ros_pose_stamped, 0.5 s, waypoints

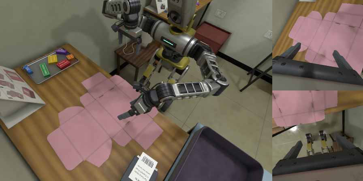R 391 -101 1032, 0 0 -100, 0 -100 0, 110. L 637 115 933, 41 -50 -77, -91 -17 -37, 110. Base. Camera 869 283 1500, -50 -30 -82, -64 76 11
right_pose: {position: {x: 0.3910, y: -0.1014, z: 1.0316}, orientation: {x: -1.000, y: 0.000, z: 0.000, w: 0.000}}
right_gripper: {position: 0.1100}
left_pose: {position: {x: 0.6374, y: 0.1152, z: 0.9327}, orientation: {x: 0.687, y: -0.641, z: 0.340, w: 0.044}}
left_gripper: {position: 0.1100}
base: {forward: 0.0000, left: 0.0000, turn_left: 0.000}

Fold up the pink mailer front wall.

right_pose: {position: {x: 0.3944, y: -0.1027, z: 1.0280}, orientation: {x: -1.000, y: 0.014, z: -0.002, w: 0.002}}
left_pose: {position: {x: 0.6278, y: 0.1965, z: 0.9036}, orientation: {x: 0.668, y: -0.727, z: 0.116, w: -0.104}}
